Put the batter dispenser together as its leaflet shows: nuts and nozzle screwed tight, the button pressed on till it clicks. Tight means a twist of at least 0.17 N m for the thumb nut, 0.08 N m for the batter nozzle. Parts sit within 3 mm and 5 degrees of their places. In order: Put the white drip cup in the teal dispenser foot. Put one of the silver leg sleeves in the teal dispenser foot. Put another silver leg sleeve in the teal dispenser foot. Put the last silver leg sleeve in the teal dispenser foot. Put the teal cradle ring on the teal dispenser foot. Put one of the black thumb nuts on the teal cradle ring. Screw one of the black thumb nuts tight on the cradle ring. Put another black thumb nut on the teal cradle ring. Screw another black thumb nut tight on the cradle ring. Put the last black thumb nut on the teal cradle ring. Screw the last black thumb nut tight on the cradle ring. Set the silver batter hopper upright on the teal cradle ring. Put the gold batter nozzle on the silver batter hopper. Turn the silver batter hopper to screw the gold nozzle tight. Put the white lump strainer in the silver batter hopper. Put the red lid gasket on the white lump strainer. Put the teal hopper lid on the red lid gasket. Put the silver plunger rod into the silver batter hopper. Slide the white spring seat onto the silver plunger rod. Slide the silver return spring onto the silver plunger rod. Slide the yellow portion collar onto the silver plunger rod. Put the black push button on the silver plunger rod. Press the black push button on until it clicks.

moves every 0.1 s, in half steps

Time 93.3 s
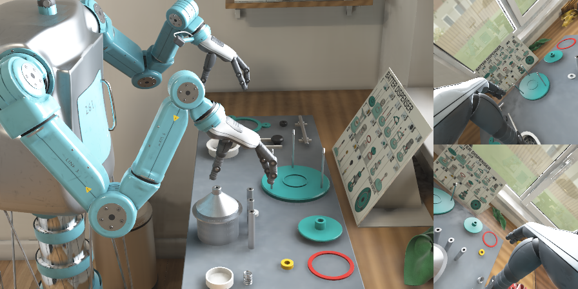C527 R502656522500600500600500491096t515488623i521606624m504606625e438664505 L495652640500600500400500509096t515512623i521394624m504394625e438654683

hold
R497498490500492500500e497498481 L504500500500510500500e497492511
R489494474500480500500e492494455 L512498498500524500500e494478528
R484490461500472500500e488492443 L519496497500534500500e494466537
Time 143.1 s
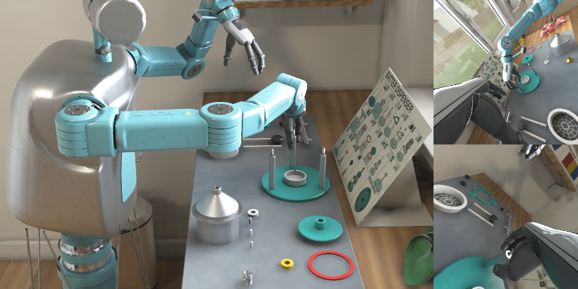C527 R542690629504600499529500596031t515523624i521570625m504570625e492642549 L509650673501600499426501567096t515512623i521394624m504394625e467661721

R501450502
R501428502
R499424503
R501434502
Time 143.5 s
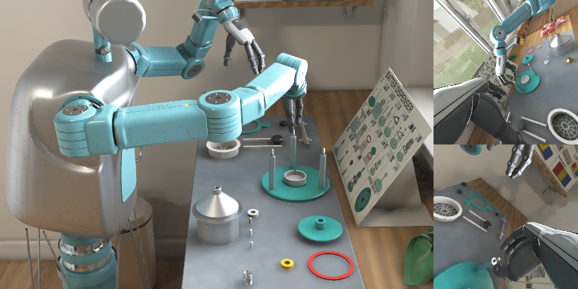C527 R542676629504600499529500596031t515524624i521570625m504570625e492635550 L509650673501600499426501567096t515512623i521394624m504394625e467661721

R501456502
R500480500
hold
hold
hold
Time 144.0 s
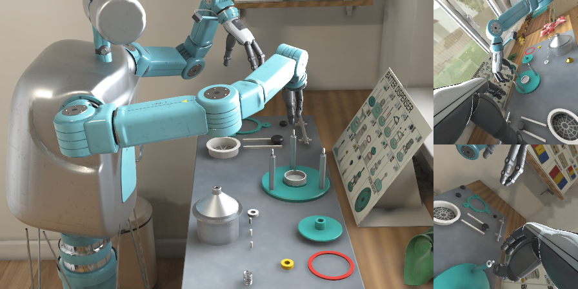C527 R542672629504600499529500596031t515524624i521570625m504570625e491632551 L509650673500600499426501567096t515512623i521394624m504394625e467661721

B500504505
B501516518
B502531534
B502544548
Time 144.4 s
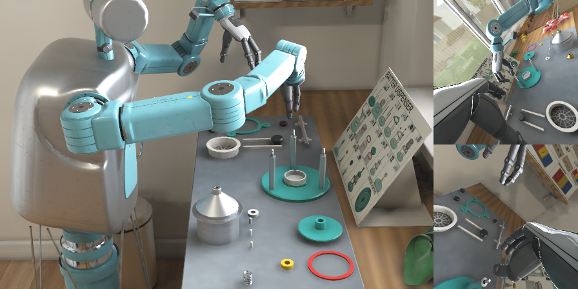C527 R541672643504600500524499597031t515524624i521570625m504570625e495632563 L506650685501600500422500563096t515512623i521394624m504394625e462661731

B502549553
B502546550
B502536540
B501521524
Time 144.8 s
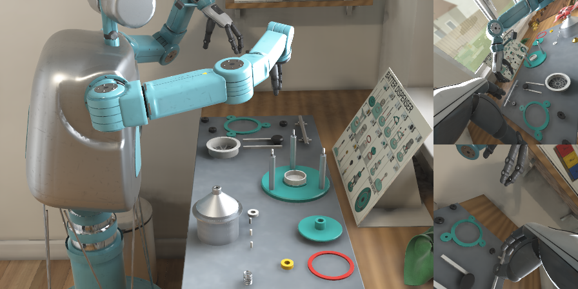C527 R535672686504600499509500600031t515524624i521570625m504570625e501632598 L494650722501600499414501551096t515512623i521394624m504394625e443661760

hold
hold
hold
hold
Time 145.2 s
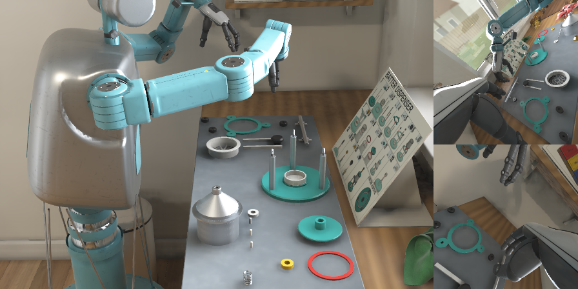C527 R534672688504600500508500600031t515524624i521570625m504570625e501632601 L493650724501600500413501550096t515512623i521394624m504394625e441661762

hold
hold
hold
hold
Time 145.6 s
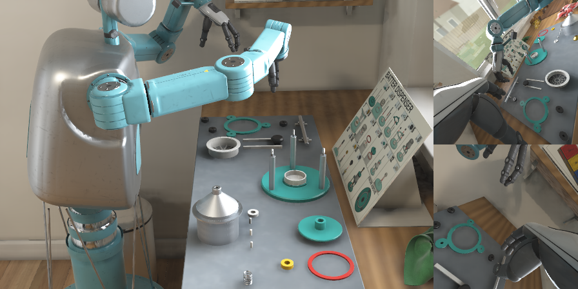C527 R534672689504600500508500600031t515524624i521570625m504570625e501632601 L493650724501600500413501550096t515512623i521394624m504394625e441661762

hold
Li499500500m500505500
Li497500500m500529496
Li496500500m501554477
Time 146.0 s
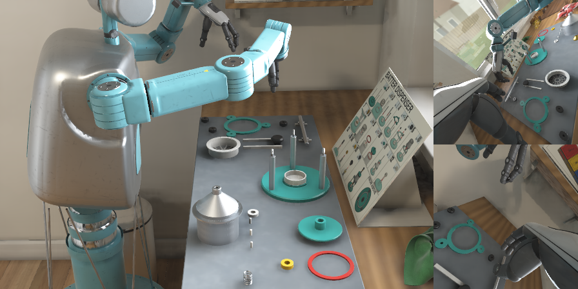C527 R534672689504600500508500600031t515524624i521570625m504570625e501632601 L493650724501600500413501550094t515512623i519394624m504412624e441661762

Li495500500m502553460
Lm501532455
Lm501511471
hold
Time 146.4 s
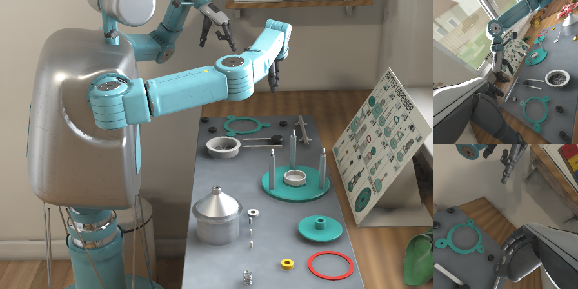C527 R534672689504600500508500600031t515524624i521570625m504570625e501632601 L493650724501600500413501550072t515512623i515395624m506456577e441661762

Lm500501496
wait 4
Rt500499501i500502501
Rt500492502i499511502m500492496
Rt500479502i497521502m501481479
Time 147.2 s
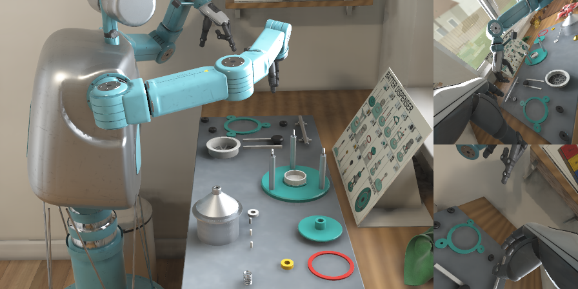C527 R534672689504600500508500600037t515519626i520577627m504565623e501632601 L493650724501600500413501550072t515512623i515395624m506457574e441661762

Rt500473499i495530498m502475460
Rt500473497i495523497m502483458
Ri497514496m501495475
Rt500490498m500498490
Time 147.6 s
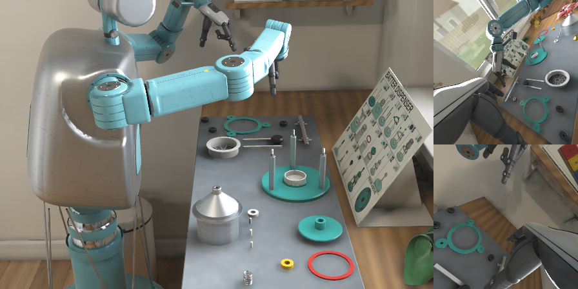C527 R534672689504600500508500600069t515490624i515602625m506544579e501632601 L493650724501600500413501550072t515512623i515395624m506457574e441661762

Ri500503499m500500495
hold
hold
Rm500500499
hold
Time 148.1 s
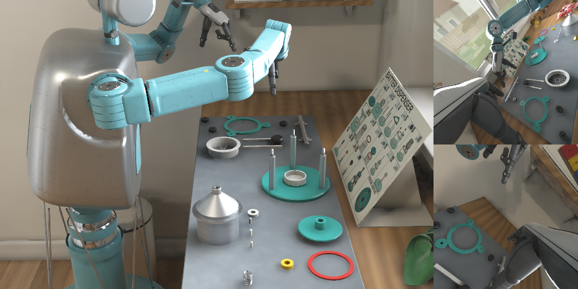C527 R534672689504600500508500600072t515488623i515606624m506544575e501632601 L493650724501600500413501550072t515512623i515395624m506457574e441661762

hold
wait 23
R488520504500506500500t500506502i500498501 L481500481500504500500t500498501i500504502e483490511
R474540507501514502500t500508502i500493502 L459500461500510500500t500497501i500509502e465476523
R459560508501520502500t500513501i500489501 L438500442500514500500t500487503i500518504m500500498e453464531
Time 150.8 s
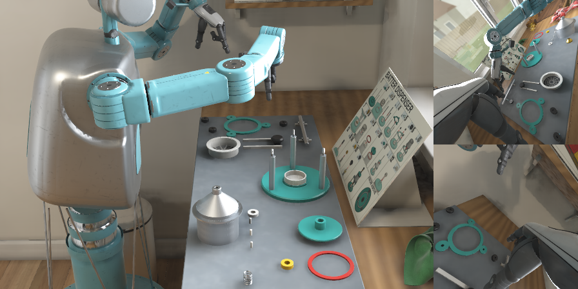C527 R531677690504600500515499599064t515494625i515601625m506544574e502634599 L487650719501600500416501554065t515510624i515403626m506457574e438659764

R451572510501522502500t500512500i500488501 L427498430500516500500t500496501i500501500m501500500e452454530
R445580511500524504500t500509497i500488495 L425498422498518501500t500493500i500498498e463452524
R445578511500526504500t500508492i500488488 L438500424498520501500t500493499i500498498m500500501e495468507
R445578511502526504500t500511484i500488483 L493514452499520503500t500491496i500503498
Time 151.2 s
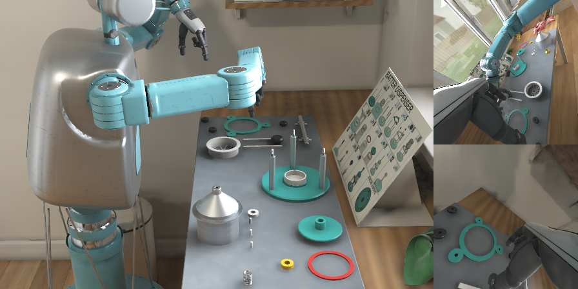C527 R519694692501600500532500595041t515508620i516583618m506544574e503637597 L474650704501600501423500564052t515499625i515408626m506457574e432650769

R451572510501524502500t501510485i501490487 L552530484498522501500t500490492i500508492
R459560508501520502500t501510489i501490493 L572558512498520501500t500488484i500509486
R470540507501514502500t501512495i501490498 L561578527498518501500t500490485i500511483
R481520503501508502500i501495499 L550588535500518500500t501489489i501509488
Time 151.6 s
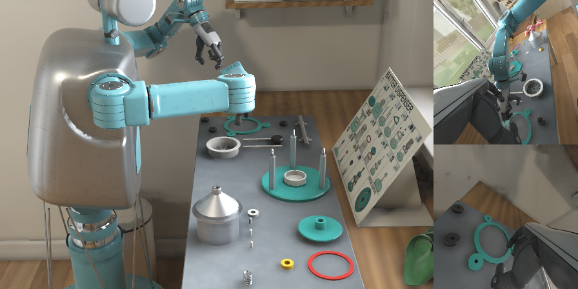C527 R511705694500600500544500590020t517521607i517570608m506544574e502642600 L487663706499600499433500575031t516485609i516421610m506457574e435658766

R496508500t500503499i500495500 L549590538502518499500t501489496i501510495
Ri500497500 L552592538502516499500t501490499i501510499
Rt500499500 L552592538499516498500t500497500i500505500
Rt500502500 L552590538499518498500i501505500
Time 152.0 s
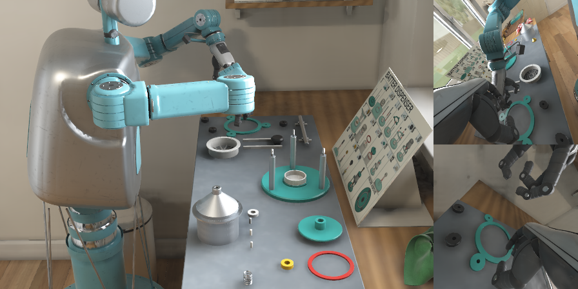C527 R511705694500600500545500589017t517523606i517567608m506544574e502643600 L498683714500600499443501582017t517476607i517431608m506457574e430666765

Rt500504500 L551586537502518499500
Rt500501500i500499500 L553586536502516499500t500500499
Rt500501499i500497499m500500498 L551584532502516499500t501496500i500501500
Rt500499500i500499500m501500500 L543570525502514499500t500497499i500503499m500500499
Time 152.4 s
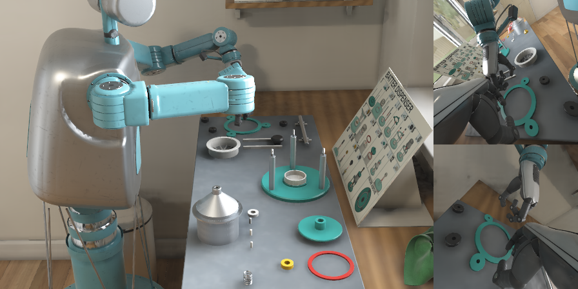C527 R511705694500600500545500589014t517526606i517566607m506544573e502643600 L508701722499600500454500589015t517475607i518434608m506457574e434673760

Rt500502500i500498500m500500499 L532552517502510499500t501495498i501506497m500500497
Rt501501501i500501501m500500501 L516526510t500499500i499500500m500499500
Rt500501500i500499500 L505508504i499498501m500500501
Rt501501500i500501500
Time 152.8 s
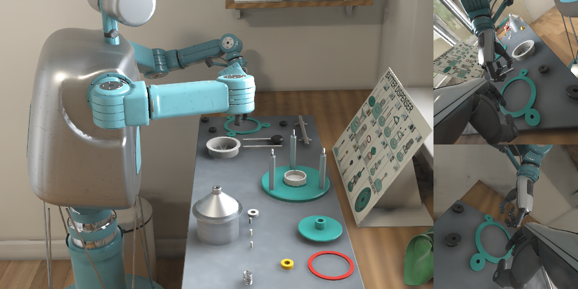C527 R511705694500600500545500589013t517527606i517566608m506543574e502643600 L511706724499600500457500590012t517473606i517434608m506456574e437675758

L500500500
Li500499500
hold
R500510500 L502508499
R501526502498500501500 L501522497499502498500
R501536502 L501534497
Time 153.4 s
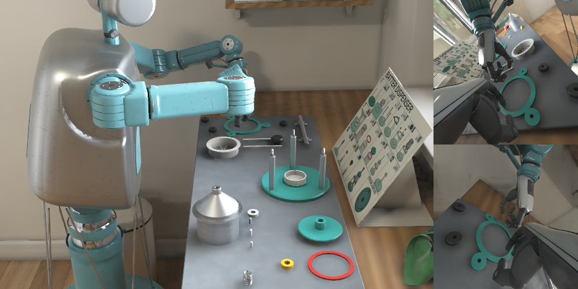C527 R511708694500600500545500589012t518528606i517566608m506544574e502644600 L512708723500600500457500590013t517473606i517433608m506457574e437676757

R501536502 L500536500
R500534500e496534500 L500532500
R500534500e496538500 L500532500
R498526501e496526500 L502524499
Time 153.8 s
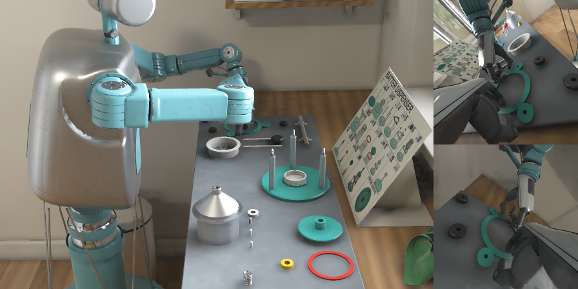C527 R511715694499600500545501589012t518528606i517566608m506544574e501651601 L512715723500600500458500591013t517473606i517433608m506457574e435678756

L500512500
R500502500
hold
Rt500505500i500496500 Lt501495500i501505500
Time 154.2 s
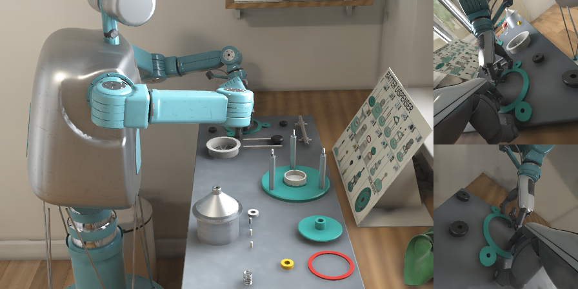C527 R511717694500600500545500589012t518528606i518566607m506544574e501652601 L512716723500600500458501591013t517473606i517433607m506457574e435679756

R500502500
Ri500496501
Ri501496501 Li500505500
Rt500501500i501496501 Lt500499500i499500500
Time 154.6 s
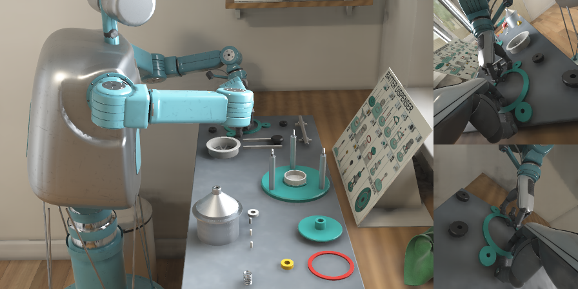C527 R511716694500600500545500589005t518533606i518561608m506544574e501652601 L512716723500600500458500591005t518468606i518439608m506457574e435679756

Rt500502500i501495500 Lt500498500
Rt500502500i499500500 Lt500497500
Rt500503500 Lt500496500
Rt500500499i500498499
Rt501501498i501495498m500500497 Lt500499500
Rt501502498 Lt500501499i500502499
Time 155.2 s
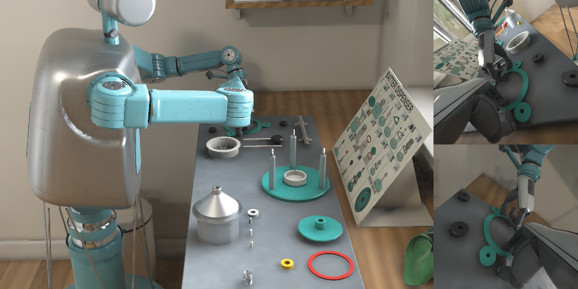C527 R511716694500600500545500589003t518534606i518560607m506544574e501652601 L512716723500600500458500591003t518465607i518437607m506457574e435679756

Rm500500497 Lt500499498i501504498m500500497
Rt500503499m500500497
Rm500500497 Lt500500499i500502500m500500497
Rm500500497 Lm500500497
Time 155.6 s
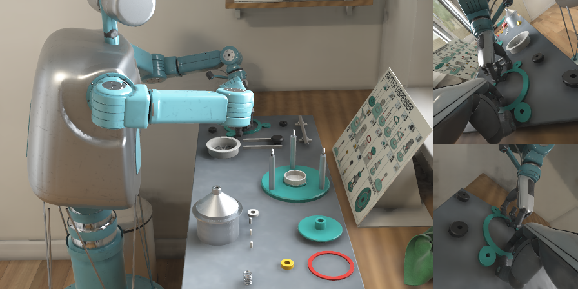C527 R511716694500600500545500589003t518534606i518560607m506544569e501652601 L512717723500600500458500591003t517465605i518438607m506457571e435679756

Rm500500497 Lm500500497
hold
Rm500500497 Lt500499500i500502499m500499498
Lm500499498
Rm500500497 Lt501498500i501503499m500499498
Lm500500497
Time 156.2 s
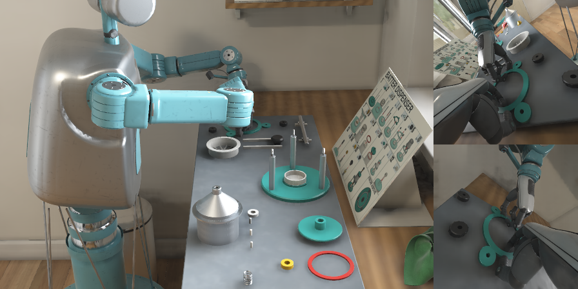C527 R511716694500600500545500589003t517534606i518560607m506544564e501652601 L512716723500600500458500591003t517465605i518438607m506456567e435679756

Lm500500497
Rm500501499 Lt500497499i500504498
Lm500499498
hold
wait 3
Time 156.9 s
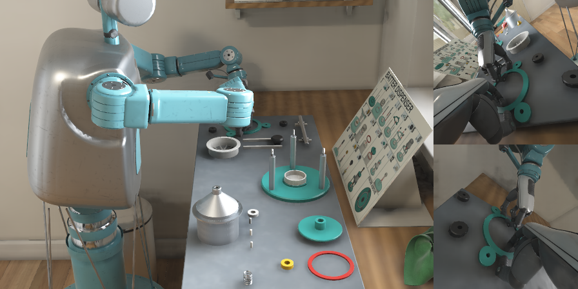C527 R511716694500600500545500589003t517534606i518560607m506545563e500652601 L512716723500600500458500591003t517465605i518438607m506455563e435679756

R500496500 L500494500
R500488500 L502486499
R500476500 L502476499
R500468500t501503499i501495499 L500468500
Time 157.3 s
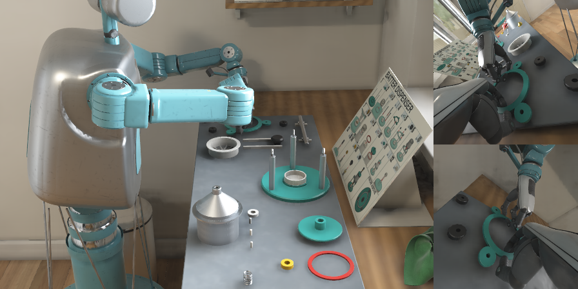C527 R511713694500600500545500589003t517534606i518559607m506545563e501651601 L512713723500600500458500591003t517465606i518439607m506455563e436678756

R501462502 L500460500
R501462502 L501460502
R500474500 L500474500
L500490500
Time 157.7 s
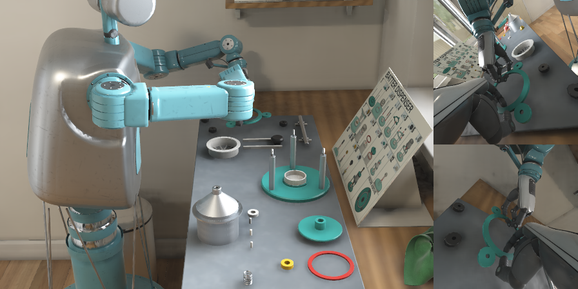C527 R511707694500600500545500589003t517533606i519558608m506545563e501647600 L512707723500600500458500591003t517465606i518439607m506455563e437676757

hold
hold
R500484482 L499486485
R500468466 L499470469
R501460454 L498462458
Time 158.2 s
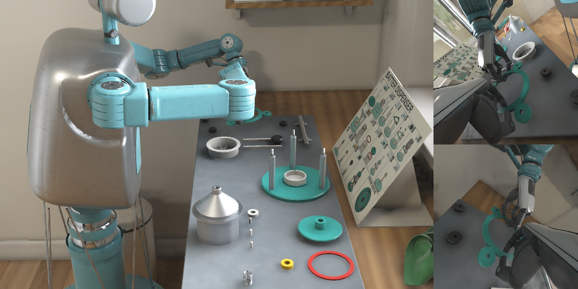C527 R511704691500600500545500589003t517534606i519558608m506545563e503645597 L512704720500600500458500591003t517465606i518439607m506455563e438675757

R499460455e512470453 L497462456
R499464460e508470460 L497464461
R498472467i500497498 L498468467t502497498i501504499
R499484480 L500482482
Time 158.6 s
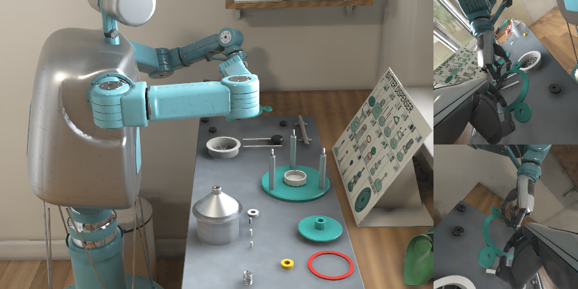C527 R511696683500600500545500589003t517534606i519558609m506545563e504640588 L511696711500600500458500591003t517465606i518439607m506455563e441674756

Ri500496497
L500500500t501497499
hold
B500499499
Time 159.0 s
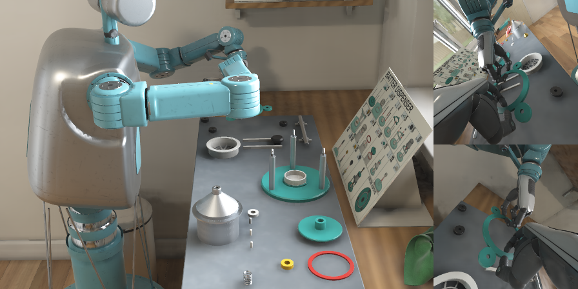C527 R511696682500600500545501589003t517534606i518559608m506545563e504639587 L511695711500600500458500591003t517465606i518439608m506455563e442674755

B499495489
B499487472
B498479456
B497475447
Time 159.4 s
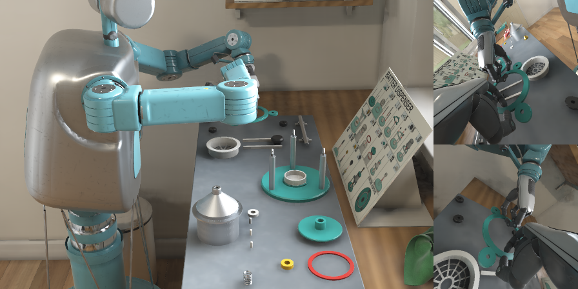C527 R514696668500600499551501586003t517534606i518559608m506545563e501639574 L517695696500600499465501594003t517465606i519439608m506455563e452674746

R501498497 B496476447
B497480456
B499488473
hold
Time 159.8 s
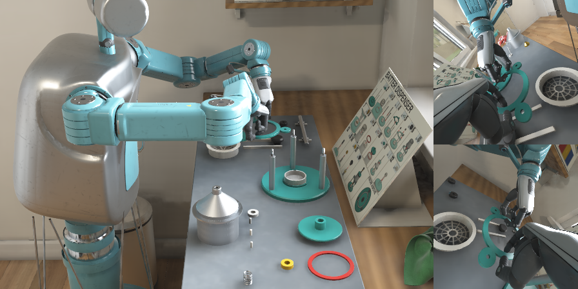C527 R518695642500600500562500578003t517534606i518559608m506545563e492639551 L524695670500600500478500597003t517465606i519439608m506455563e466674729

hold
hold
hold
hold
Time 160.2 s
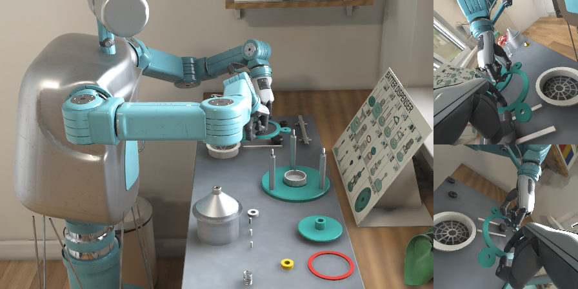C527 R518695643499600500562500578003t517534606i518559608m506545563e492639552 L524695671500600500477500597003t517465606i519439608m506455563e466674729

hold
R504480486500504500500 L509480486500504500500
R509458470500508500500 L516458471500506500500
R514442461500510500500 L522442461500508500500
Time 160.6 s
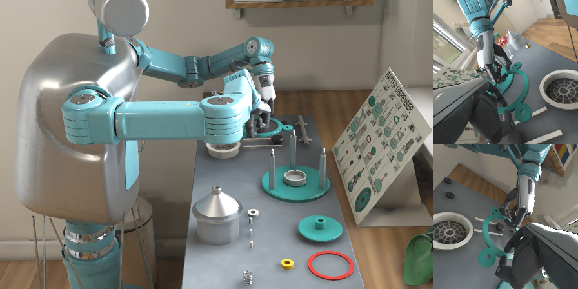C527 R519691640500600500564500577003t517534606i518559608m506545563e492637549 L526691668500600500480500598003t517465606i519439608m506455563e470673726

R514438461500510500500 L524438460500510500500
R516438458500510500500 L525438457500510500500
R516444453500512500500 L529442451500510500500
R519456445500512500500e487468462 L533454442500512500500t502497498
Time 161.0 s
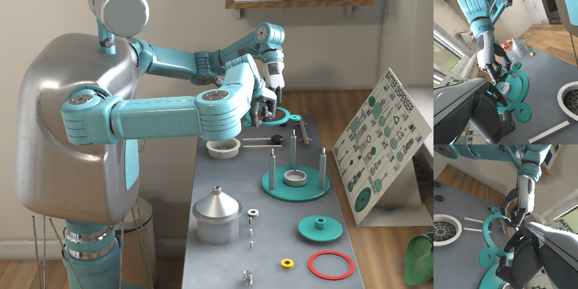C527 R522679631500600500570500572003t517534606i518559608m506545563e490631542 L531678658500600500487500599003t517464606i519439608m506455563e481666717

R525466440500512500500e485478454 L535468434500512500500
R528480433500512500500e484492452 L536482427500510500500
R528492429500512500500e482502448 L537494424500510500500
R528502429498510501500e481504451 L535502425499510498500
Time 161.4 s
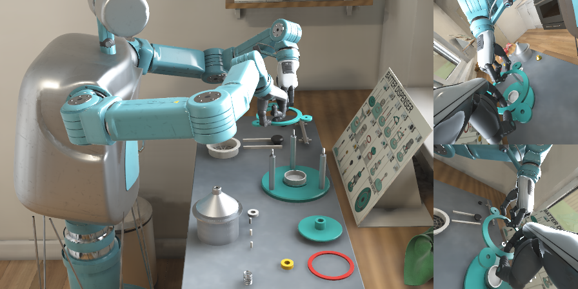C527 R528674617500600500576500565003t517534606i518559608m506545563e487628531 L539674644499600500496500600003t518465606i519439608m506455563e490659702

R528510429498510501500e481506456 L536510427499510498500
R528516433500512500500 L538516430499510498500
R526520437500512500500 L535518434501510497500
R521522446500510500500 L530520446501508497500
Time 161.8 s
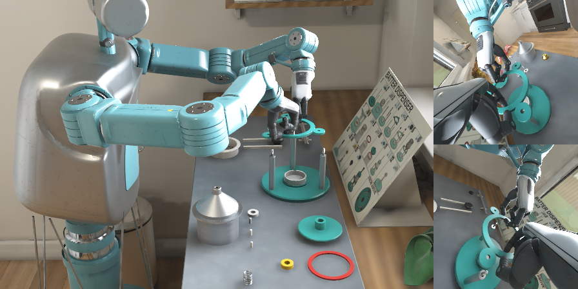C527 R534677603499600500581501559003t517534606i518559608m506545563e483630522 L547677629500600500504500600003t518465606i519439608m506455563e495654686

R517520459 L523522458499504498500
R509514477500504500500 L512514480500502500500
L504506495
L501500502
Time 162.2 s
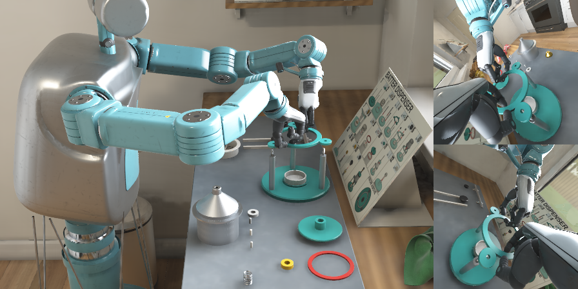C527 R536680597499600500582500557003t517534606i518559608m506545563e481632519 L550680623500600500507500600003t518465605i519439608m506455563e496651679

hold
hold
R496506502501504502500 L502506504501502502500
R494514505502508504500 L502514504502506504500
R494518505502506504500 L502516504502506504500
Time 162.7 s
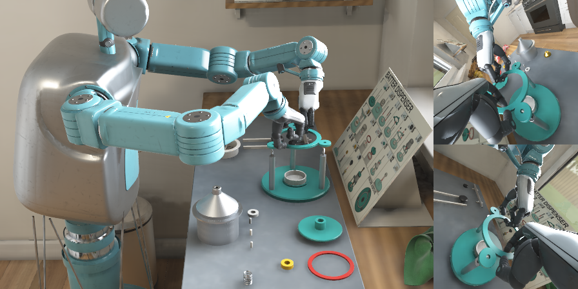C527 R535681598498600501584501555003t517534606i518559608m506545563e481633520 L550681623499600501509499600003t518464605i519439608m506455563e496651677

R496516505 L501516502
R496516502 L499516503
R497518499 L499518503
R500524500 L501522502
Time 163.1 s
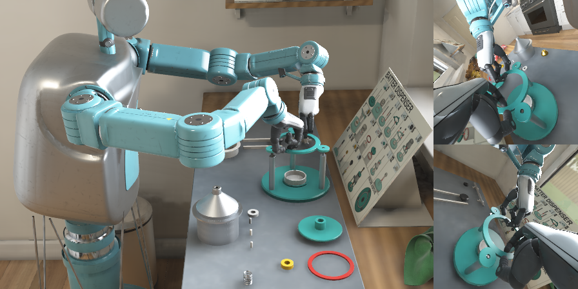C527 R535685598497600501584502554003t517534606i518559608m506545563e482635520 L550685623498600501511499599003t518464605i519439608m506455563e496652677

R500526500 L503524501
R500518500 L501518502
hold
hold
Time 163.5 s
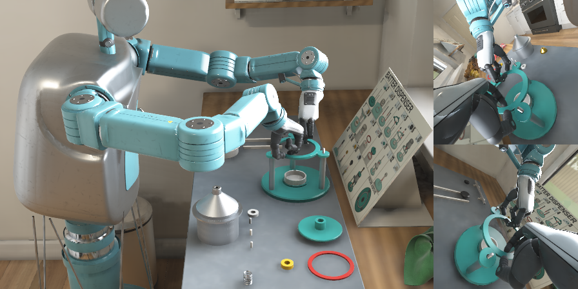C527 R535688598497600501584502554003t517534606i518559608m506545563e482637520 L550688623498600501511499599003t518465605i518438608m506455563e495654677

hold
Rt501502499i500498499 Lt500498499i500502499
Rt500500501i500499500 Lt500501500i500501500
Rt500499500i500501500 Li500499500
Rt500498500i500502500 Lt500502501i500498500
Rt500497501i500503500 Lt500503500i500497500
Rt500496501i499505500m500500501 Lt500504501i500497500
Rt500495500i499506500m500499505 Lt499506501i499496500m500501504
